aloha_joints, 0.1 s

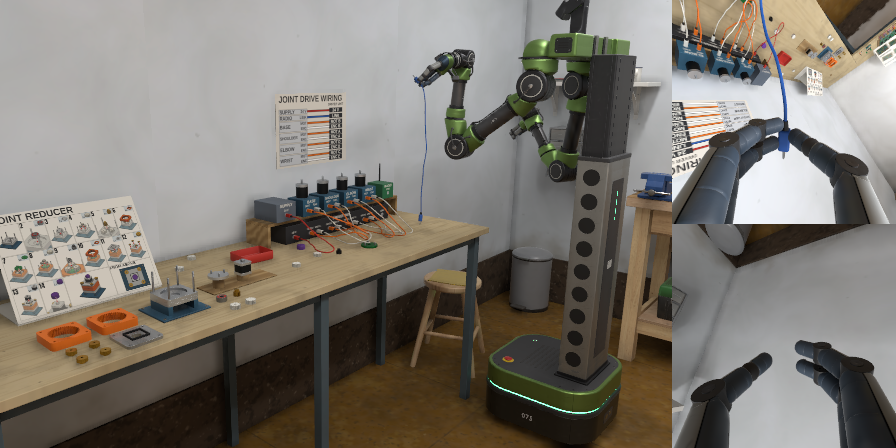R joints 23 3 138 -46 -80 -97, 492 -494 1170, 69 -41 -59, 34 91 -23, 25, tips 0 -21 145, 12 20 146, -12 20 146. L joints 8 44 141 -86 -95 -141, 426 476 1439, 41 75 -53, -57 66 49, 6, tips 0 13 144, 12 -9 146, -12 -11 146. Torso joints 678. Base. Camera -916 2406 1443, 66 -72 -24, -74 -68 0
[0.141, 0.773, 2.461, -1.497, -1.666, -2.459, 0.05, 0.000, 0.013, 0.144, 0.012, -0.009, 0.146, -0.012, -0.011, 0.146, 0.398, 0.047, 2.405, -0.804, -1.399, -1.697, 0.19, 0.000, -0.021, 0.145, 0.012, 0.020, 0.146, -0.012, 0.020, 0.146, 0.678, 0.000, 0.000, 0.000]

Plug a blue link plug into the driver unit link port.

[0.141, 0.773, 2.461, -1.497, -1.666, -2.459, 0.00, 0.000, 0.001, 0.139, 0.012, 0.001, 0.142, -0.012, 0.000, 0.142, 0.398, 0.047, 2.405, -0.804, -1.399, -1.697, 0.19, 0.000, -0.021, 0.145, 0.012, 0.020, 0.147, -0.012, 0.020, 0.146, 0.678, 0.000, 0.000, 0.000]
